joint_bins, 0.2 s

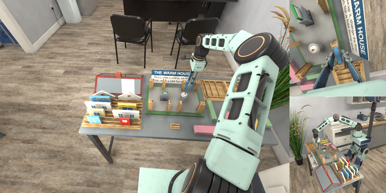R joints 29 64 38 65 -39 63 -80, 656 -108 92, 0 0 -100, 100 1 0, 28. Torso joints 406. Base. Camera -4 141 730, 63 5 -78, 7 -100 0

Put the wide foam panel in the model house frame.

129 122 130 128 131 134 127 52 128 128 128 128
